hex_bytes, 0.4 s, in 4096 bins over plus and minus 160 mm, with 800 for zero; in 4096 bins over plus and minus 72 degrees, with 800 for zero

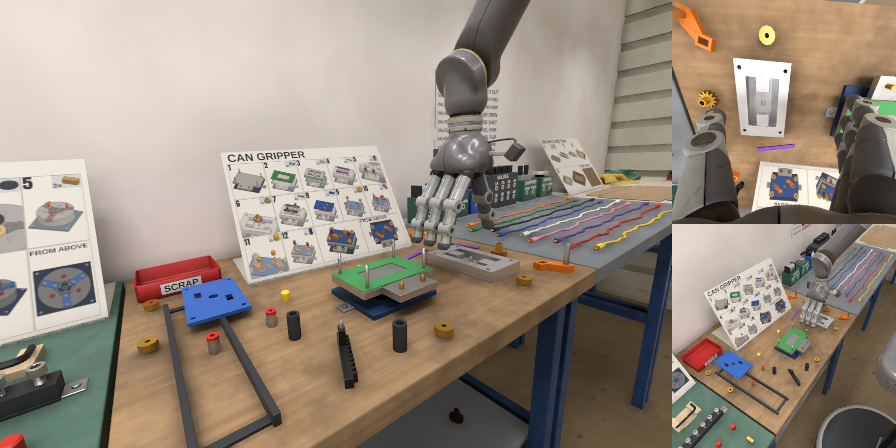R 236 147 575, -1 100 -1, -84 -1 -55, 152, tips 0 -93 176, 30 91 178, 0 91 178, -30 90 178. Base. Camera 241, -1 22 98, 100 6 0

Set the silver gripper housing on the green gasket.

7E965F9558057F7834000800800800800800800800800800800800800800800800
